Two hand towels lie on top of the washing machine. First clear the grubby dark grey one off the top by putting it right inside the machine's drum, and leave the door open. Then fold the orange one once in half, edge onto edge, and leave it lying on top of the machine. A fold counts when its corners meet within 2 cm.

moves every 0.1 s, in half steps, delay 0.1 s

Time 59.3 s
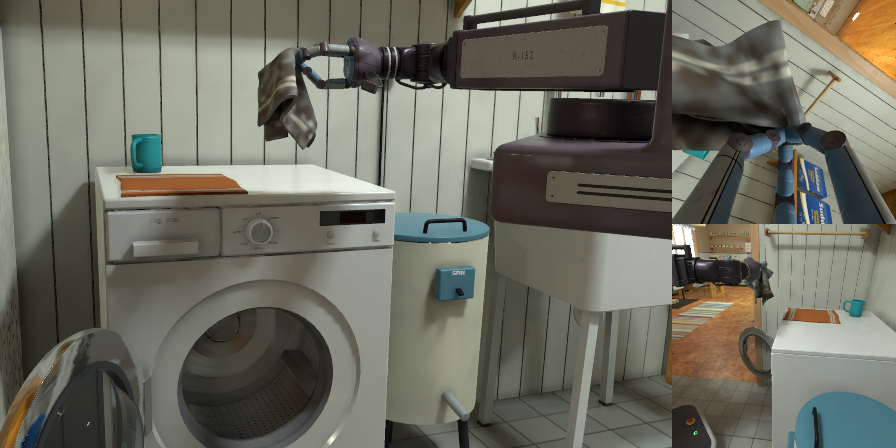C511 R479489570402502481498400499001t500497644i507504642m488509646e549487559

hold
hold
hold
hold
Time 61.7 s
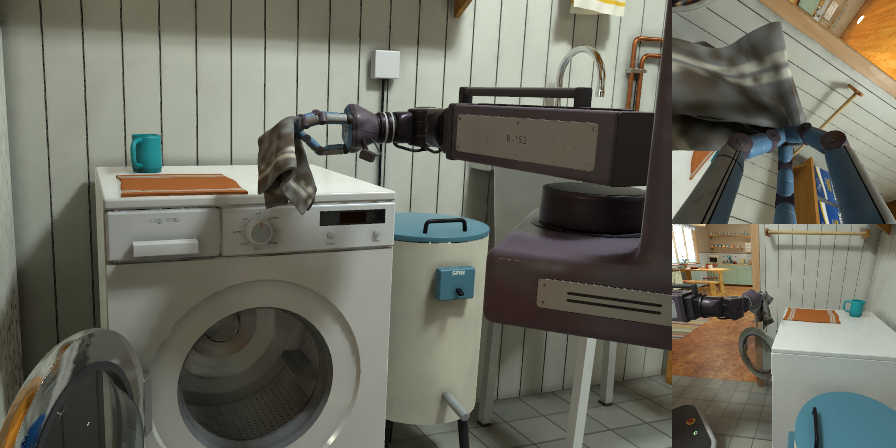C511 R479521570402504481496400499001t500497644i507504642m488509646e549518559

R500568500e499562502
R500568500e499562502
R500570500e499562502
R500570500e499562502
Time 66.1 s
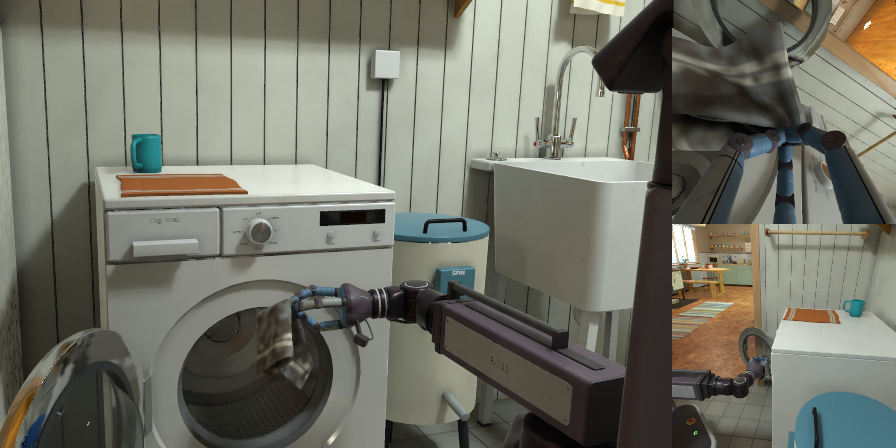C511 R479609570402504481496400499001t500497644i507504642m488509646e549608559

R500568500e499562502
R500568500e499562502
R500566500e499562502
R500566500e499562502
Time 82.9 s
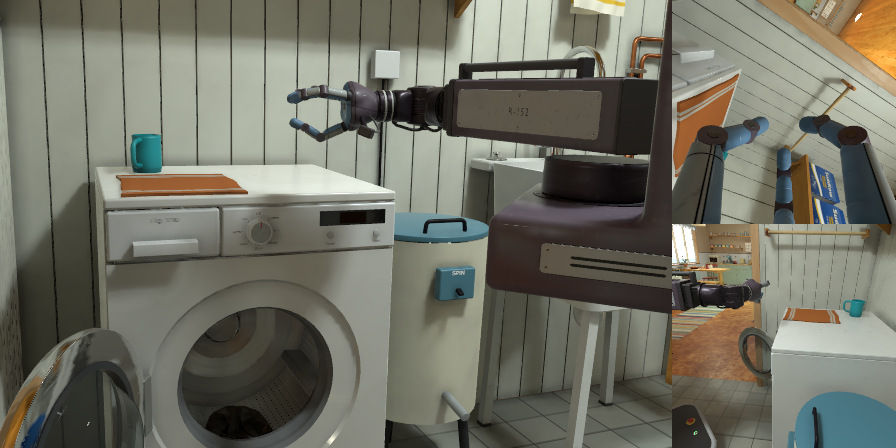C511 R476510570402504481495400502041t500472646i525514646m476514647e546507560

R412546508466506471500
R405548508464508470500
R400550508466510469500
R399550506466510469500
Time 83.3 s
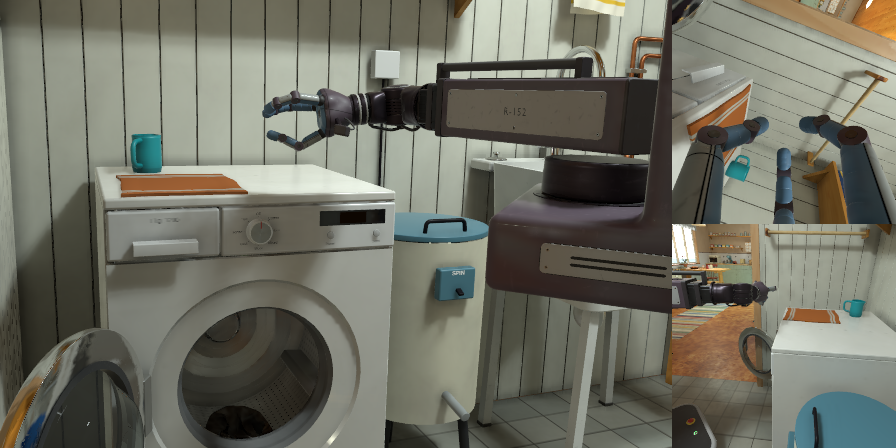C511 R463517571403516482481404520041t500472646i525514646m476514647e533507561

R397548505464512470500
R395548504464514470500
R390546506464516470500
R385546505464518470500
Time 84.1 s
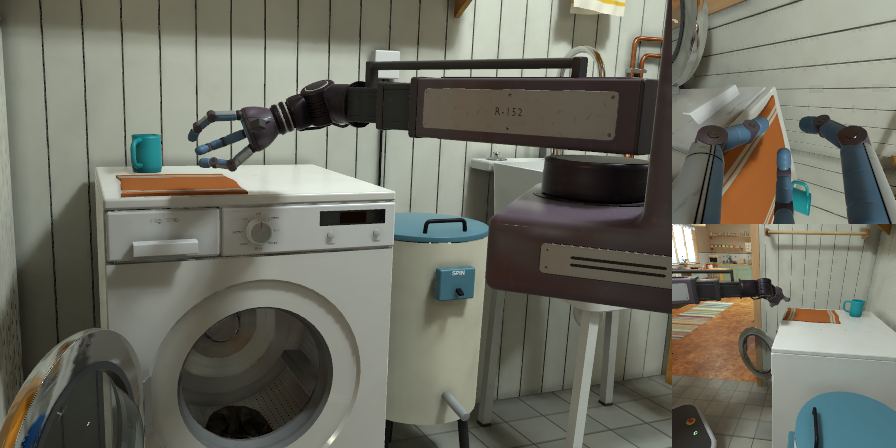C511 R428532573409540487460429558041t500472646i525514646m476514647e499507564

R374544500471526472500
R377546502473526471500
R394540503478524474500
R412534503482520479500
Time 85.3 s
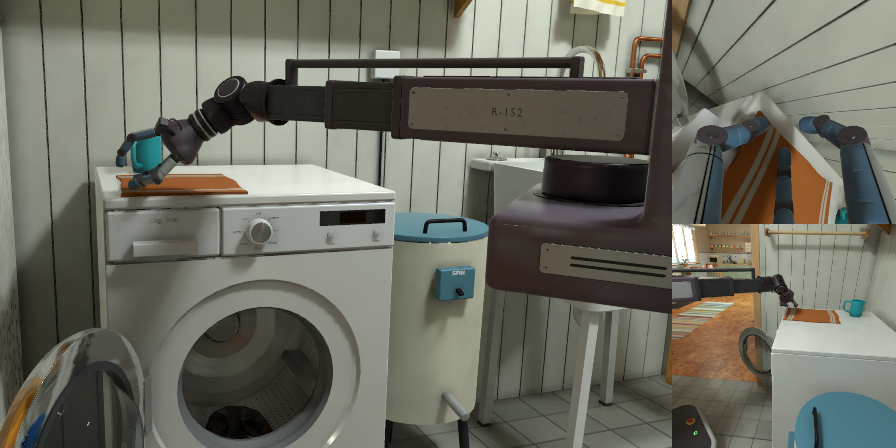C511 R400543574419558494461453579041t500465647i522513647m479512647e470507563

Rt500479500i493496501m507496501
Rt500484500i493496501m507497501
Rt500488500i493496500m508496500
Rt500491500i492495498m508495498
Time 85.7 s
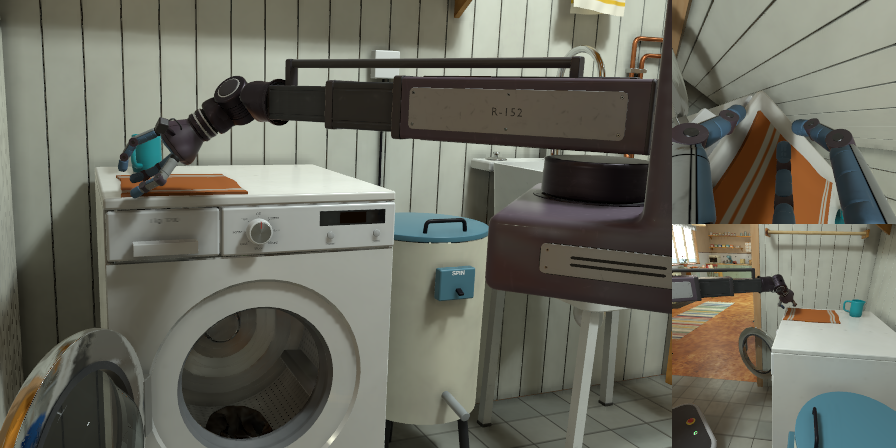C511 R400543574419558494461453579046t500441648i515509648m485509648e470507563

Rt500491499
Rt500492500i496498499
Rt500493500
Rt500494500m501500500
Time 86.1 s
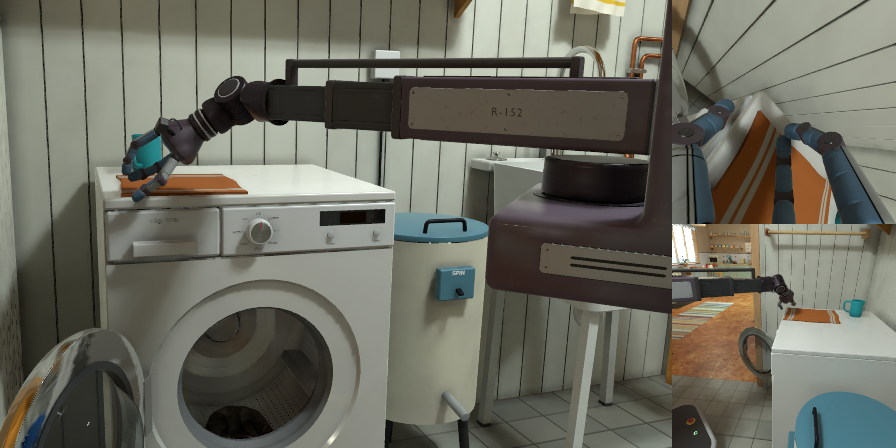C511 R400543574419558494461453579043t500429647i508504647m492504647e470507563

Rt500493499
Rt500494499
hold
R499504502501500498500
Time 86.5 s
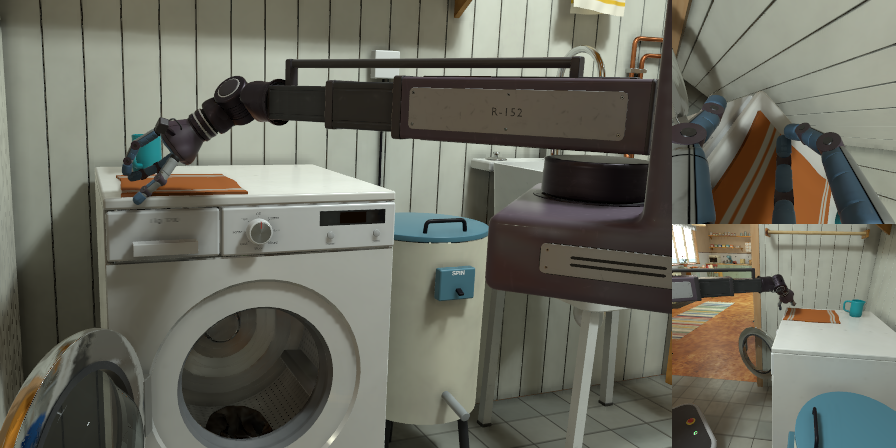C511 R400543574419558494461453579049t500420647i508504647m493504647e470507563

R499514502503502492500
R496524502504502486500
R494532501506502480500
R494532501506502480500
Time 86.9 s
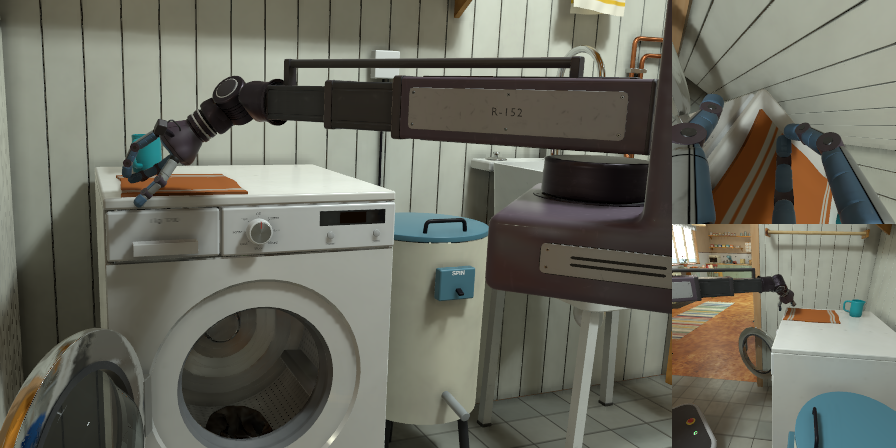C511 R400544574421561495460454579049t500419647i508504647m493504647e469507563

R496528502506502483500
R497520501503502488500
R499512502
R499506502500500496500
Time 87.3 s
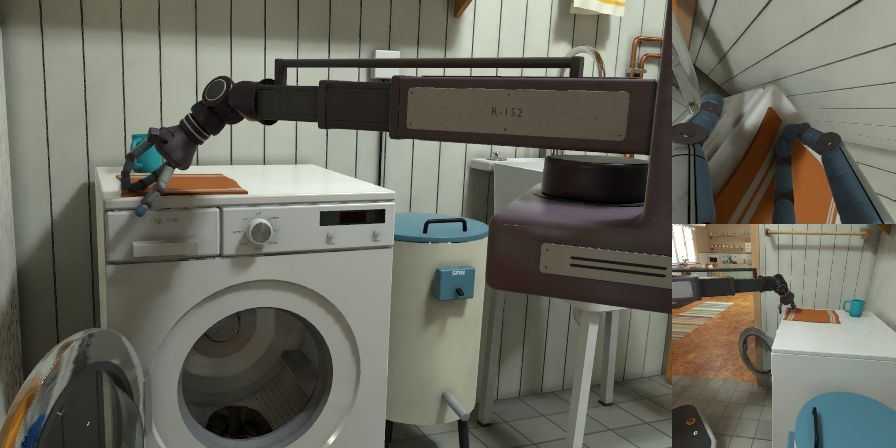C511 R399549575427568498456455578049t500419647i508504647m494505646e464507562

hold
hold
hold
R499502494501498498500
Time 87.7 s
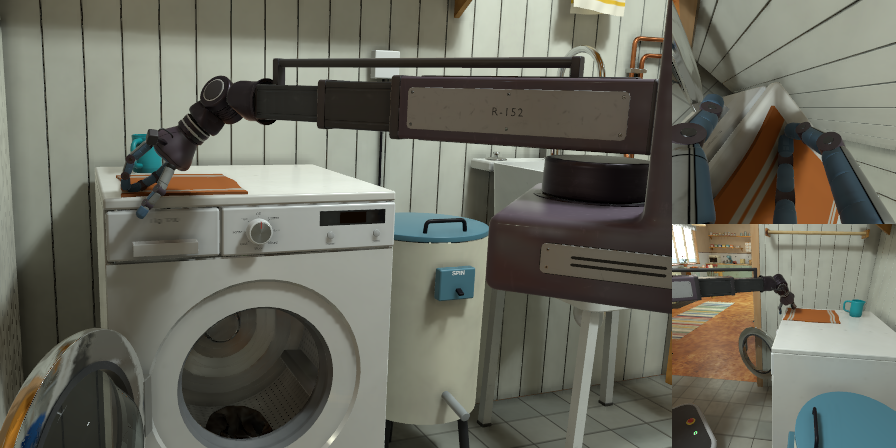C511 R399549575428569499456456578049t500419647i509504648m496505646e464507562

R501504487503498499500
R503504476506496499500
R508502469506494499500
R509500463506492499500
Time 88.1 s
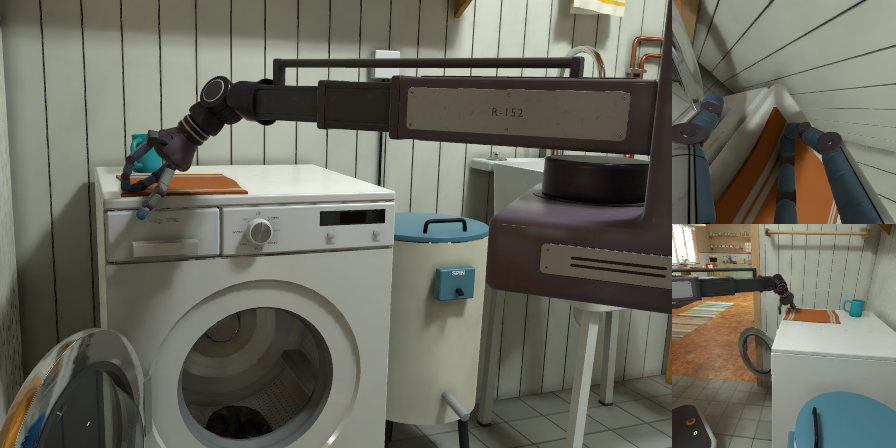C511 R400550573428569499455454577051t500419647i509504648m496509646e465507559

R512500463506492499500
R513500461506494499500
R513502461506494499500
R514502459507492500500
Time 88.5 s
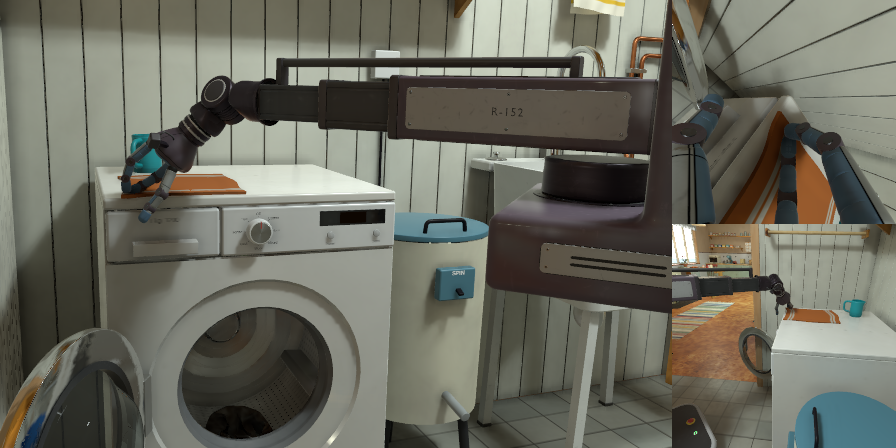C511 R402550568428570499452452573052t500419647i508504647m494510647e467507554

R513502461509490501500
R510500469516482501500
R508500477523474501500
R502500485531468501500
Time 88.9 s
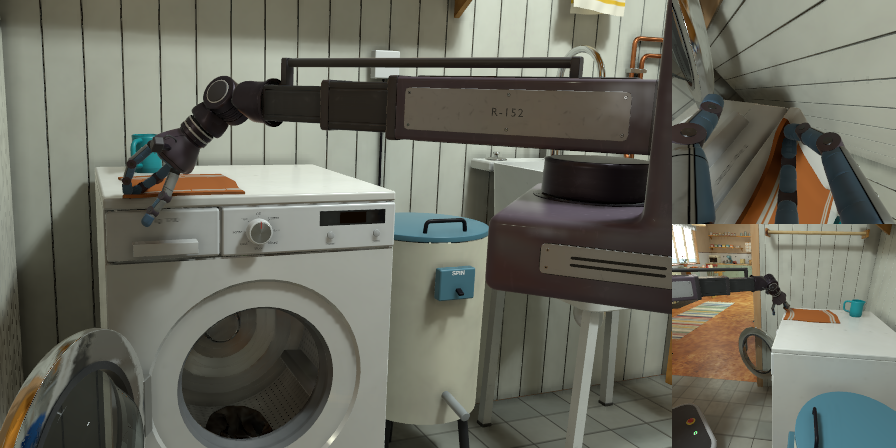C511 R403550563428570499449448569052t500419647i508504647m494511648e469507551

R502500489533466500500
R501500491535466501500
R500500493535466501500
R500500493535464501500
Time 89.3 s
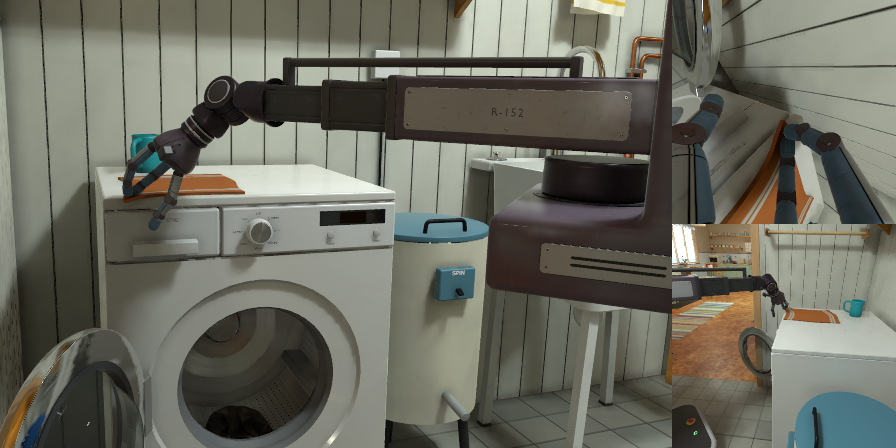C511 R404550562428570499439438550052t500419647i508504647m492510648e469507549

R500500496535464501500
R499502497535464501500
R500500500535466501500
R500500500535466501500
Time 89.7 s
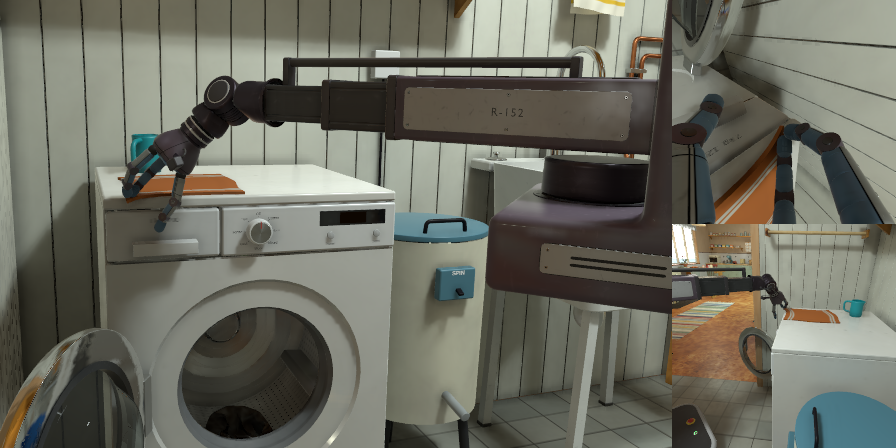C511 R404550561428570499432430522049t500419647i508504647m492505647e470507549

R500500500533468500500
R500500500531470501500
R498500499524476499500
R498500499517484499500
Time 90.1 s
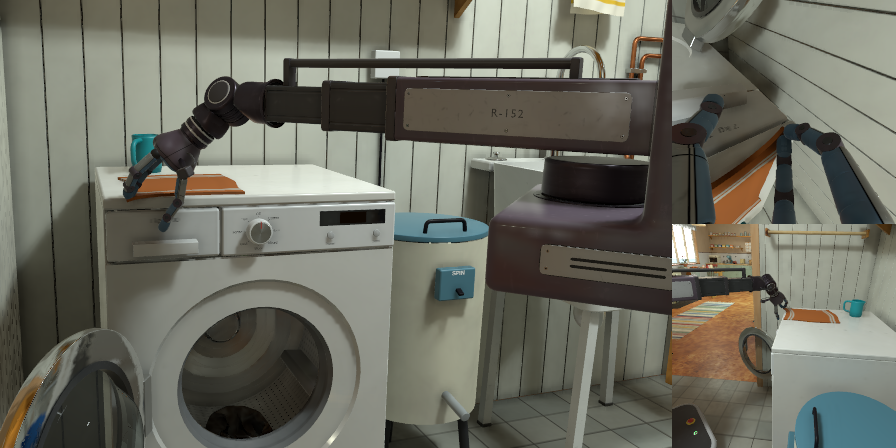C511 R404550561428569499431428497049t500419647i508504647m493505647e470507549

hold
R500498500
hold
hold
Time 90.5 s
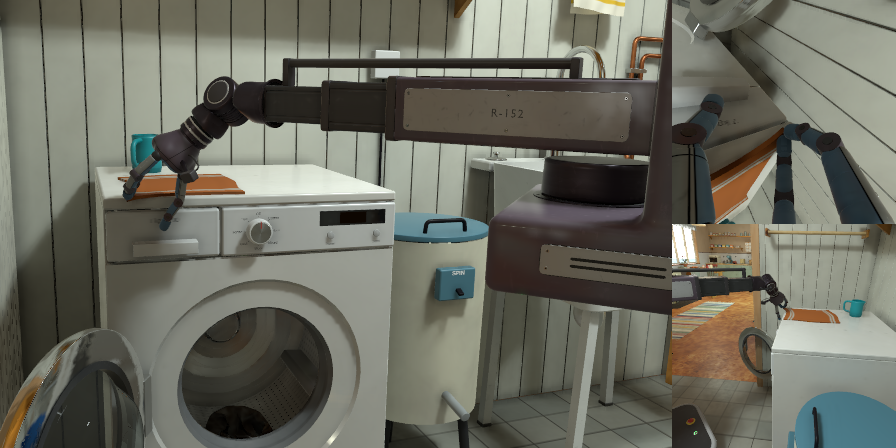C511 R404550561428570499431429489049t500419647i508504647m493505647e469507549

hold
hold
Rt500512502
Rt500527506
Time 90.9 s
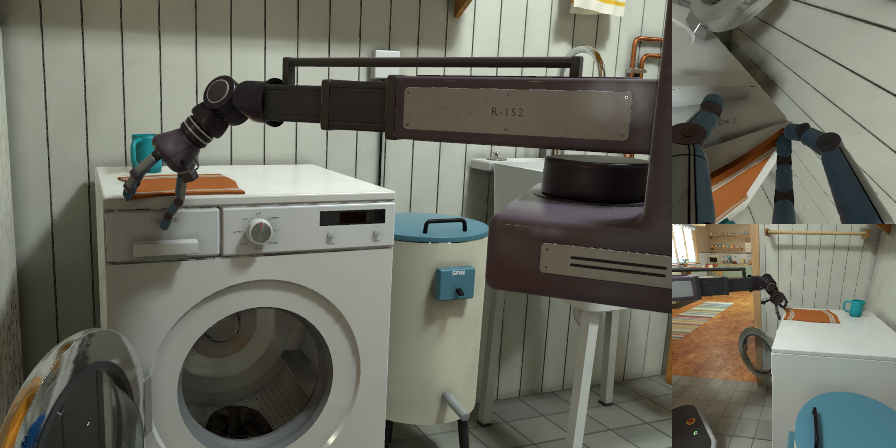C511 R404550561428570499431429490049t500420647i508504647m493505647e469507549

Rt500527505
Rt500530501
Rt500530497
Rt500529495
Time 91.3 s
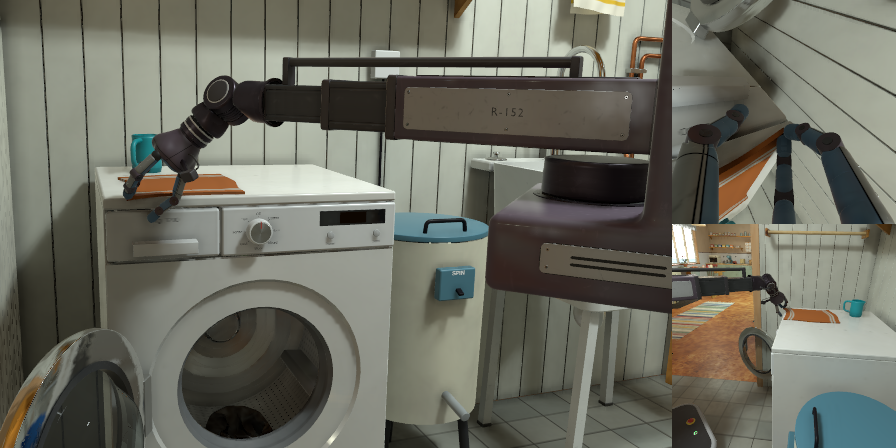C511 R404550561428570499431429490026t500455651i508504647m493505647e469507549

Rt500525494
Rt500521494
Rt500519494
Rt500517494
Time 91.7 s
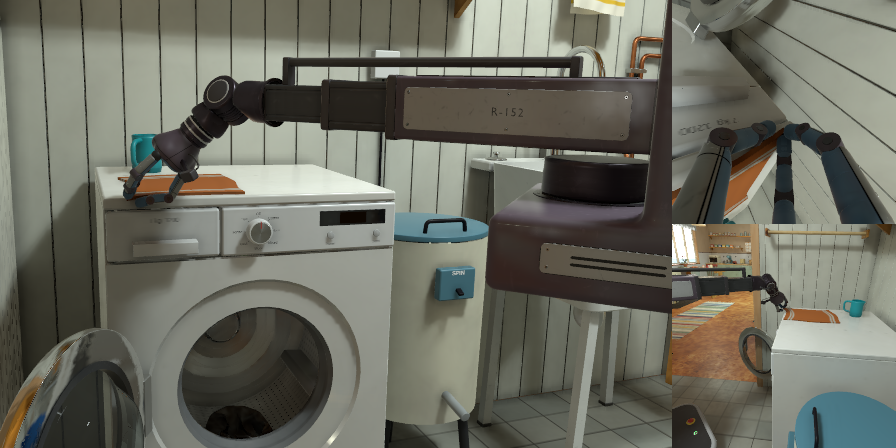C511 R404550561428570499431429490006t500484645i508504647m493505647e469507549

Rt500516493
Rt500515492
hold
hold
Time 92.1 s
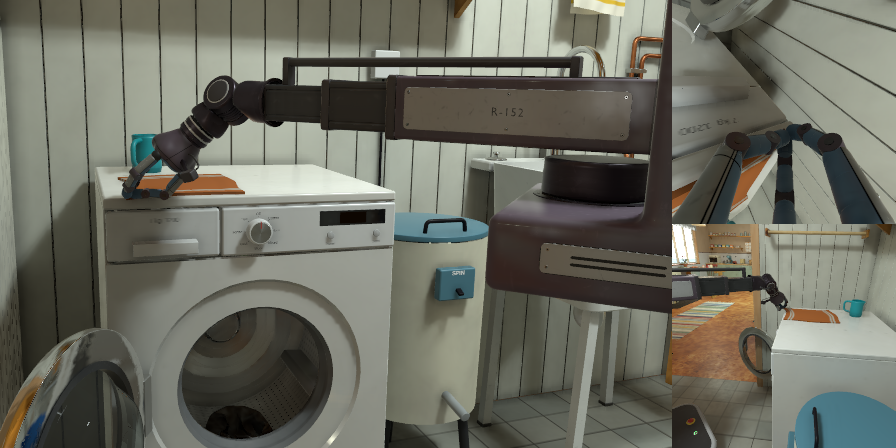C511 R404550561428570499431429490000t500500640i508507648m492507648e469507549

Rt500508495
Rt500486504
hold
Rt500479509
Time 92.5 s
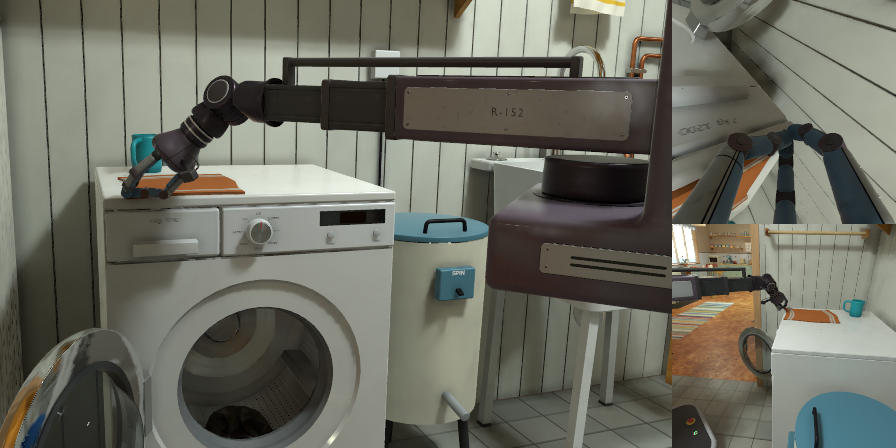C511 R404550561428570499431429490000t500500640i509507648m492507648e469507549

Rt500479507
Rt500478505
Rt500477504
Rt500477502
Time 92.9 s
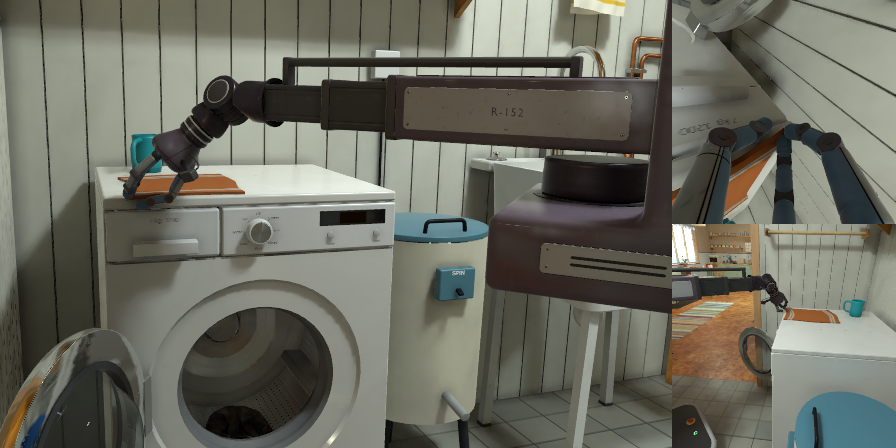C511 R404550561428570499431429490014t500473649i508505647m493504647e469507549

Rt500477500
Rt500479498
Rt500481497
Rt500483496
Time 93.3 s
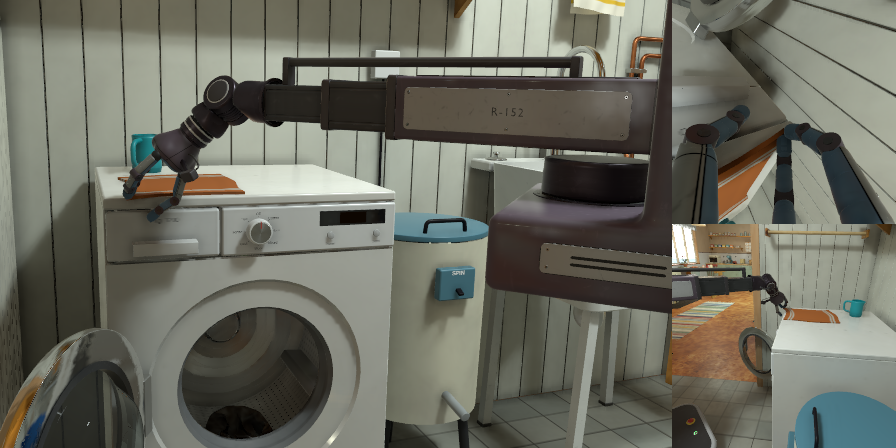C511 R404550561428570499431429490035t500441650i508505647m493504647e469507549

hold
hold
R500498500492506502500
R500496500486514503500
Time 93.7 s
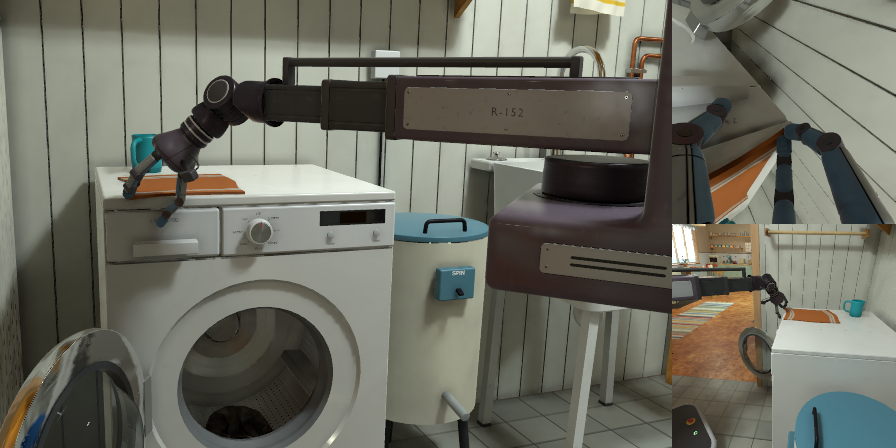C511 R404550561428570499431429490044t500428647i508505647m493504647e469507549

R502494501476522504500
R502492501471528505500
R501492503465532506500
R501490503462534507500
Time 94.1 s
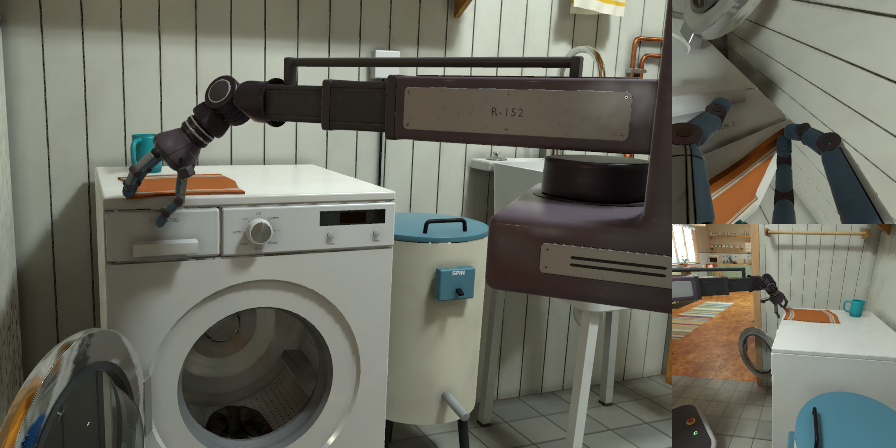C511 R404549561427568499432427506044t500427647i508505647m493504647e470507549

R501490506461534506500
R501490506461534506500
R501490510462534504500
R500492512460534503500
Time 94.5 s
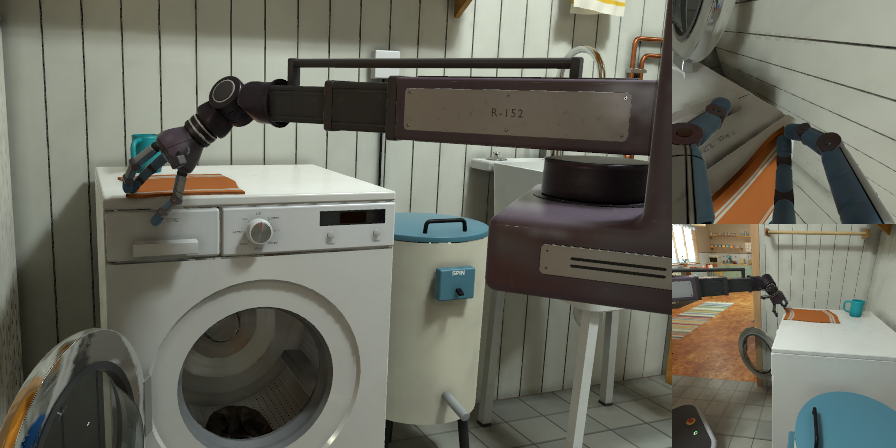C511 R404547562424565498438429534044t500427647i508505647m493504647e472507550

R500492514460534503500
R500494519460534503500
R498494525460534503500
R495496530460532503500
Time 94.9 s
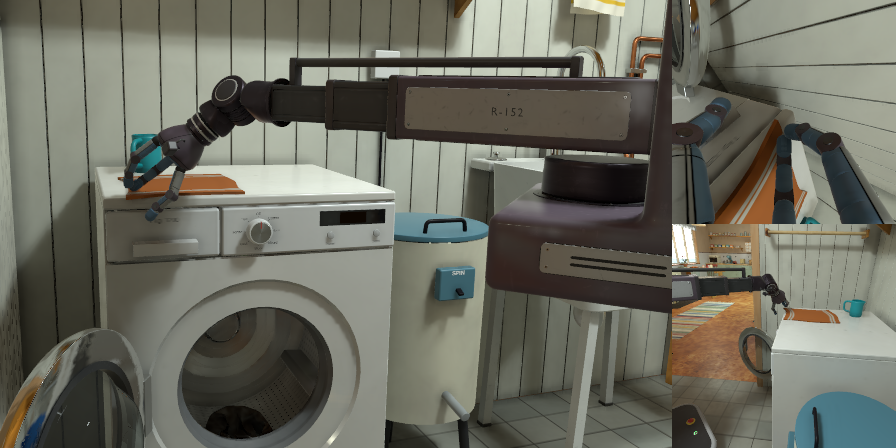C511 R404546564423564499448438559044t500427647i508505647m493504647e472507552

R493496533466528502500
R493498533473522502500
R494498525483514501500
R498500515490508501500
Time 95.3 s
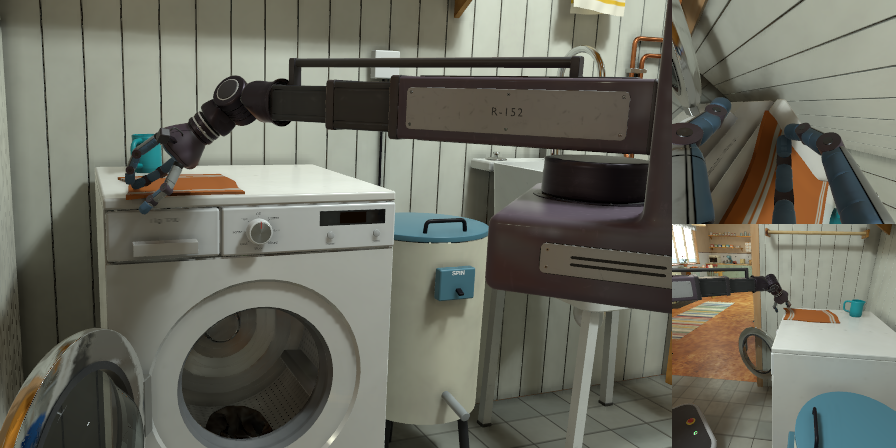C511 R403546569422563499458450576044t500427647i508505647m493504647e471507556

hold
hold
R500500500
hold
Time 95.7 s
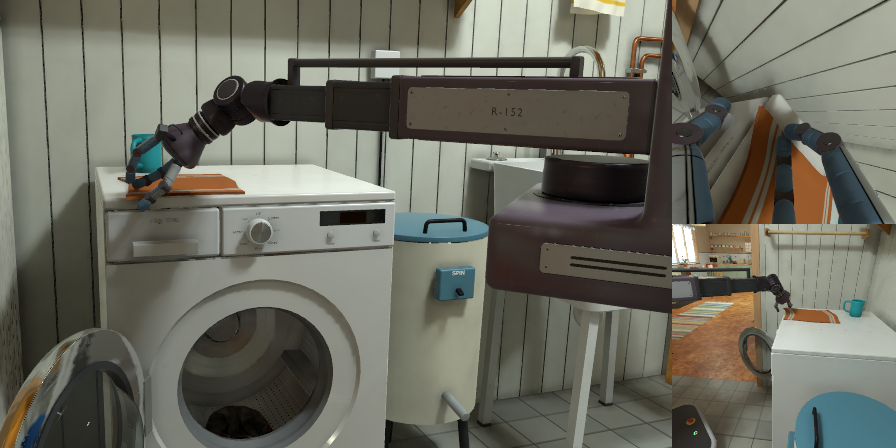C511 R403546570422563498460453578044t500427647i508505647m493504647e471507557

R500502500501500498500
R498508499500500496500
R498514499501500491500
R497520501500500488500
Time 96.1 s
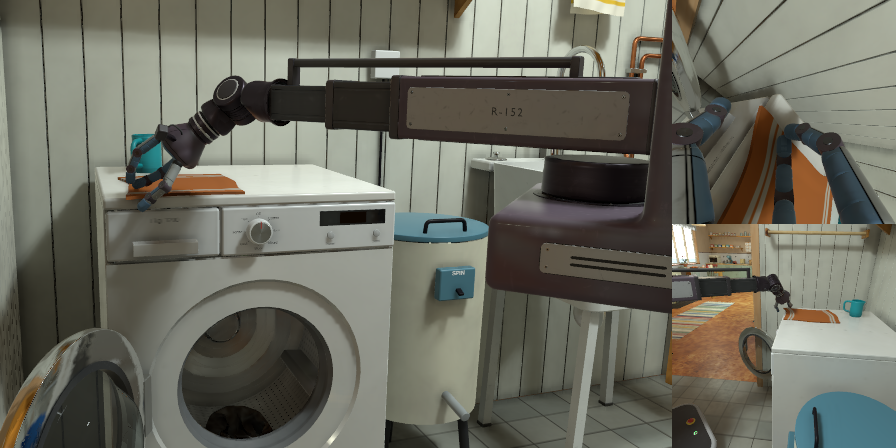C511 R403546570423564499459453578044t500427647i508505647m493504647e470507557

R497520501501500487500
R498518499500500488500
R498514499
R498508499500500496500
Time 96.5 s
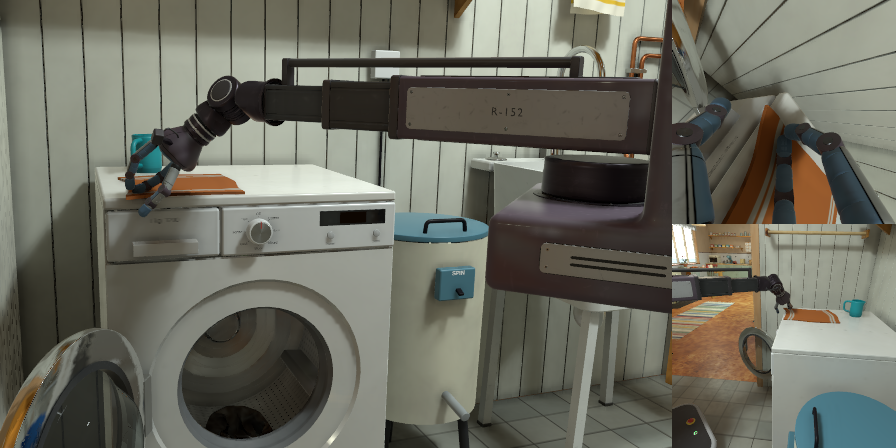C511 R403549570427569499457455578044t500427647i508504647m494505646e468507557

hold
hold
hold
R499502494501498498500
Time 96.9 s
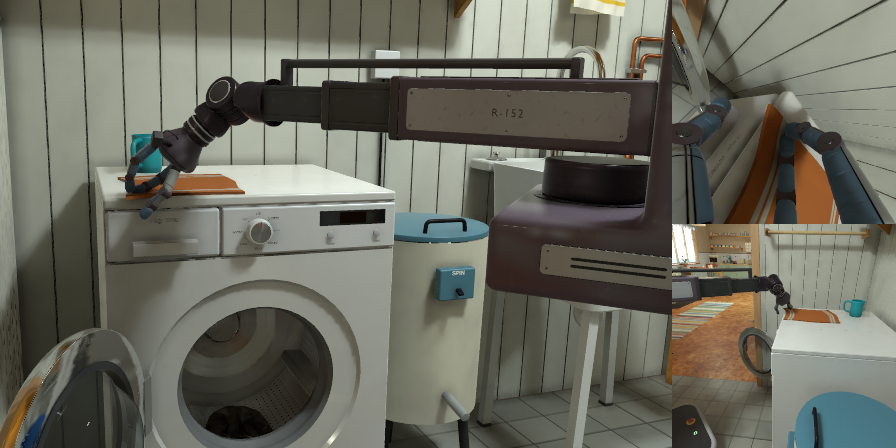C511 R403550570428569499456455578044t500427647i509504648m496506645e468507557

R499502490501496498500
R501502484503494499500
R502500478503494499500
R503500473504492498500
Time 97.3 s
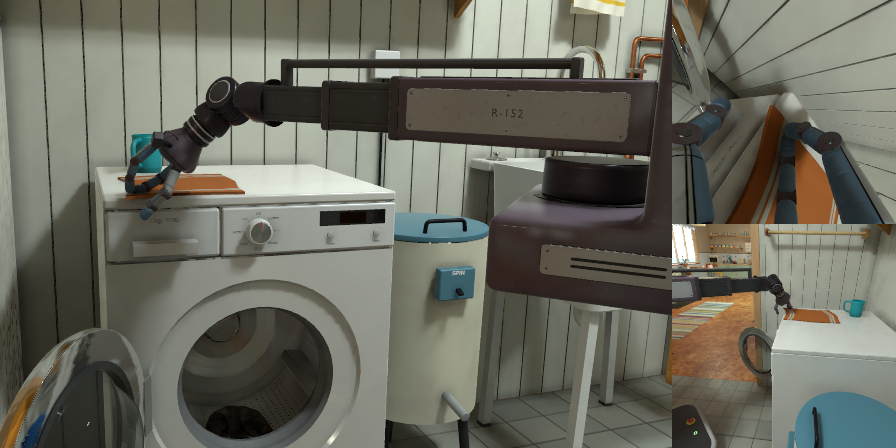C511 R403550570428569499455454577045t500427647i509504648m496508646e468507556

R504500472504492498500
R504502474504494498500
R503502476503494499500
hold
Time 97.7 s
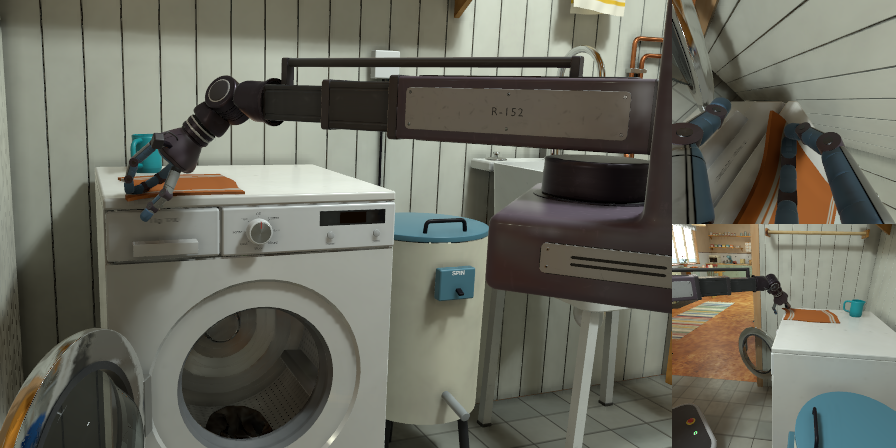C511 R404550566428570498452453574047t500427647i508504647m494511647e469507553

hold
hold
hold
R501498491505494503500
